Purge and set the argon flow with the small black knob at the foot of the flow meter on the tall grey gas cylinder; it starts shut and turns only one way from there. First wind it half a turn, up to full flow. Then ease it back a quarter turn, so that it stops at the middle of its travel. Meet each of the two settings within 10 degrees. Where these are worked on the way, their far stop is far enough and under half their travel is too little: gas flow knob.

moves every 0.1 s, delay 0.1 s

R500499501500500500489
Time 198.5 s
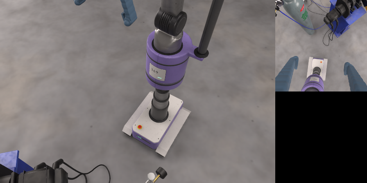C555 R469616411500600501416500555190e531552489

R502501494500500502500
R505505485501500505481
R509510474501500508500
R510513466501500509489
R511515463501500510500
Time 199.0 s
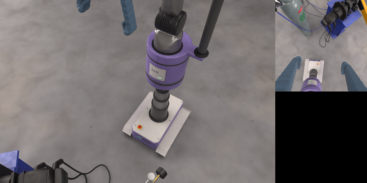C555 R470619405493600503417493555169e533552487

R511517460500500511500
R512519458499500512489
R513519458499500512500
R514520458498499512490
R515521456497499513500
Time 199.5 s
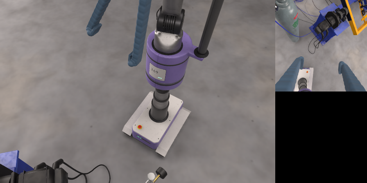C555 R477629382470595507421471555147e536553477

R517521458497498513489
R519520459496497514500
R519521459495497514489
R521520461495496514500
R522520463494495515489
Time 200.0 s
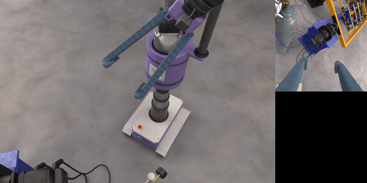C555 R486641358444583503431452554115e544556464

R523519465493494515500
R524518468493493514490
R524517470493493513500
R524517472493492513489
R524516473492491513500
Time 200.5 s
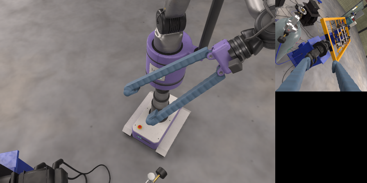C555 R500653337421560486443437553089e556560454

R525514476492491512489
R525513478492490512500
R524514478493489511500
R524514479493489511500
R524512480492489511500
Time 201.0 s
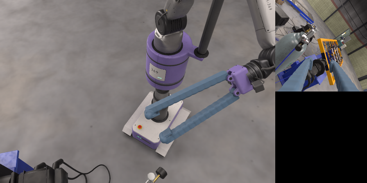C555 R513661323414536464450431552072e568565447

R524512479492488510500
R522512479492487509497
R520513480492487509500
R519513479493487508500
R515511479493489507500
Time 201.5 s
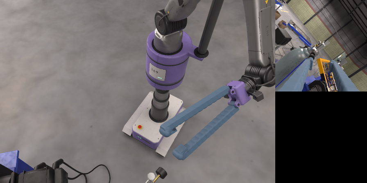C555 R526669311420512441452429551069e578572437

R509509482494491506500
R506509484496492504500
R503505490497494503500
R501501497
hold
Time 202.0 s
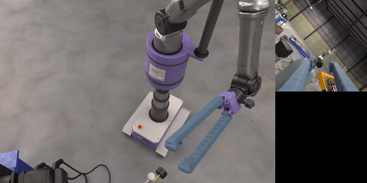C555 R529674303429500430450429551069e582580426

hold
hold
hold
hold
R500497501
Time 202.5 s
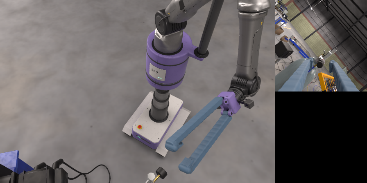C555 R530674303429500430450429550069e581580426

hold
R500497501
R500498501
hold
R499499500
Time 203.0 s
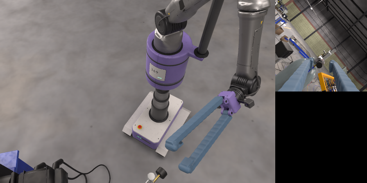C555 R529674303429500430450429550069e581579426

R491503495
R480508488500500500493
R474510482
R474508480500500500486
R480503484
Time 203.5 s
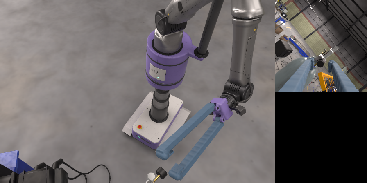C555 R520678297429500430451429551057e578582421

R486500488500500500492
R491498492
R495498495
hold
hold
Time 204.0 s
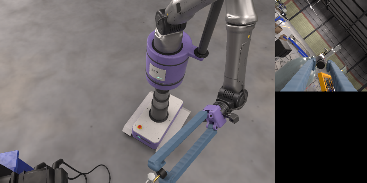C555 R514678291428500430451429551046e573584417

hold
R500499500500500500460
R500499500500500500460
R500498501500500500460
R501498502500500500490
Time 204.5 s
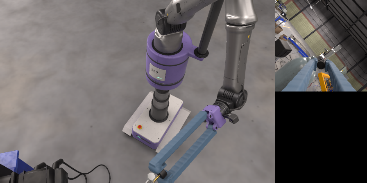C555 R514678291428500430451429551031e573584417

R501498502500499500490
R501498502501499499490
hold
hold
hold
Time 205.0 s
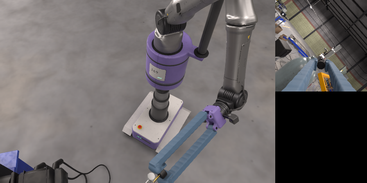C555 R514678291428500430451429551030e573584416

hold
R501498502510499509500
R501497502520499519500
R501497502526500524500
R501497502528500526500
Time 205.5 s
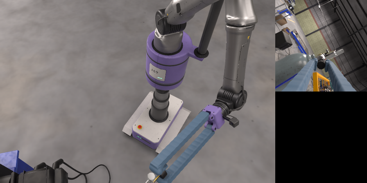C555 R514678291428499430466413536030e573585416

R501497503529499527500
R501497503530499528500
R501497503530500527500
R501497503530501527500
R501497503530501527500
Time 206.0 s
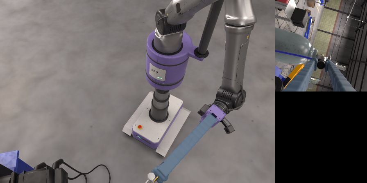C555 R514678291429499429518403484030e573584416

R501497503529501527500
R501497503529501527500
R501497503530502527500
R501497503530502527500
R501497503530502528500
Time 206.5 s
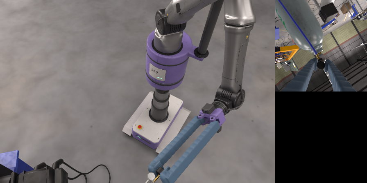C555 R514678291430498429561447441030e572584416

R501497503529502527500
R501497503529503527500
R501497503529503528500
R501497503529503528500
R501497503528503528500
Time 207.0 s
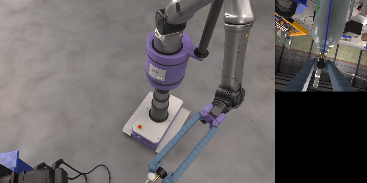C555 R514678290430500428570520432030e572583417

R501497503527503527500
R501497503521503522500
R501497503515502515500
R501497503508502509500
hold
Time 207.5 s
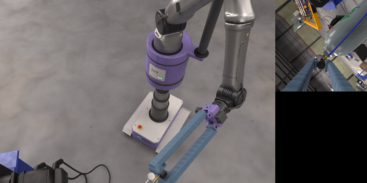C555 R514678290430501429552568449030e572583418

hold
R501497503491502493500
R501497503483502484500
R501497503477502478500
R501497503473502474500
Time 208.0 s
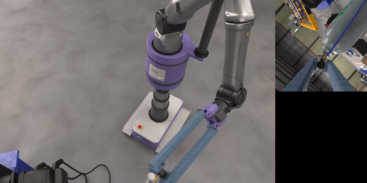C555 R514678290430501429559557443030e572583418

R500497504471502472500
R500497504470502471500
R500498504470503471500
R501498504471503472500
R501498503472503473500
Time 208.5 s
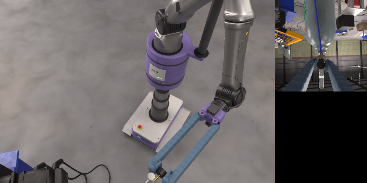C555 R514678290430501428570478432030e571582418

R501498503475503475500
R501498503479503479500
R501498503485503485500
R501498503491502491500
R501498503496502495500
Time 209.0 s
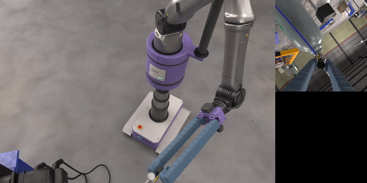C555 R514678291430500429552431449030e572583417

hold
hold
hold
R501498501500500500500
hold
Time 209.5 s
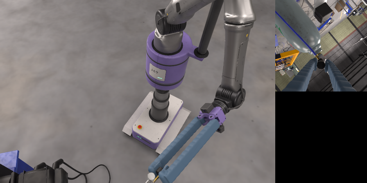C555 R514678291430500429550429451030e572583417

hold
hold
R501498502500500500539
R501498503500501500500
R501500504501502499500
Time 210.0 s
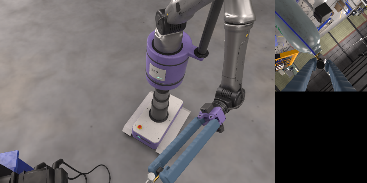C555 R514678290430499429550429451048e572583417

hold
R501499501500501500500
R500498501
R503498503
R508498509
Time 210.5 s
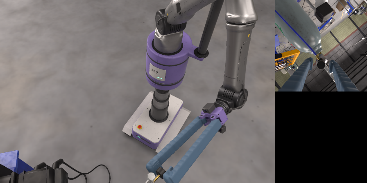C555 R514678291429500430549429450070e573584417

R516499516
R526499526
R532498533
R534498536
R532499533
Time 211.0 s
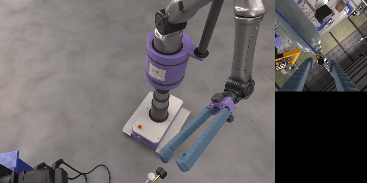C555 R527678304429500429550429450070e580581423

R526499527
R519499519
R509499510
hold
hold
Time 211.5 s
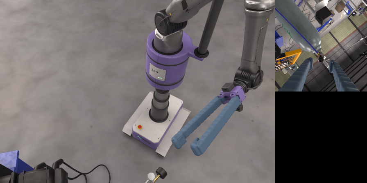C555 R538678314429500430550429450070e588580429

hold
hold
hold
hold
hold
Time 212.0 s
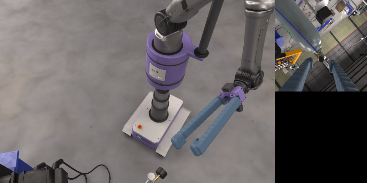C555 R537678314429500430549429450070e589580429

hold
hold
hold
hold
hold
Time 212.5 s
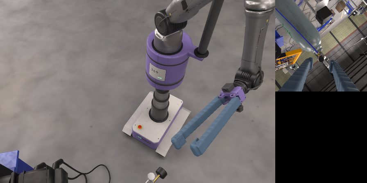C555 R537678314429500430549429450070e589580429

done
